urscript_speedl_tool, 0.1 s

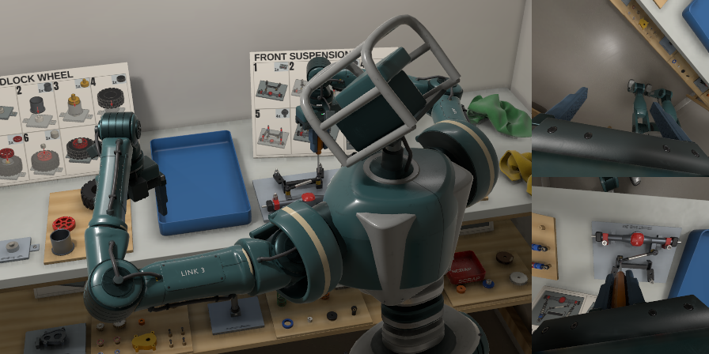R 99 1057 1620, 0 100 0, -89 0 -46, 20. L -283 905 1138, 0 100 0, 79 0 62, 110. Base. Camera 1213, -2 58 81, 100 3 0

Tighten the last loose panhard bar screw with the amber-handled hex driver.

speedl(in_tool([0.004, 0.012, 0.000, -0.02, 0.01, 2.21]), a=5) # right
rq_move(220) # right
speedl(in_tool([0.000, 0.000, 0.000, 0.00, 0.00, 0.00]), a=5) # left
rq_move(0) # left
set_base([0.000, 0.000, 0.00])
